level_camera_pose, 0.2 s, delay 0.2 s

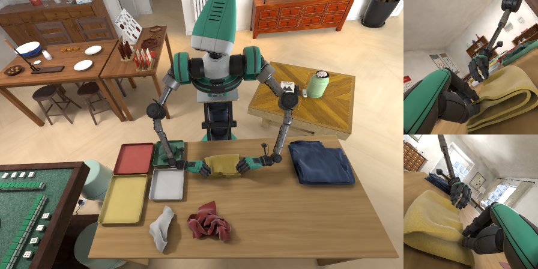R -60 1065 547, 64 76 -12, 75 -65 -14, 1, tips 15 36 126, 22 51 126, 3 53 127, -13 47 122, -28 49 109. L 121 1062 558, -71 69 -12, 68 72 12, 1, tips 16 -34 125, 23 -50 126, 4 -51 126, -13 -47 121, -27 -49 109. Base. Camera 1108, -7 79 61, 100 9 0
R485766387564576488575435486001t500500500i500500500m500500500r500500500l500500500 L530766389429569488568572512001t500500500i500500500m500500500r500500500l500500500 B500500500

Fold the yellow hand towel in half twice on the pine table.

R484765387568573487571431487000t502522492i498489496m501493497 L531765389428568488567573511000t500481493i497511495m500506497
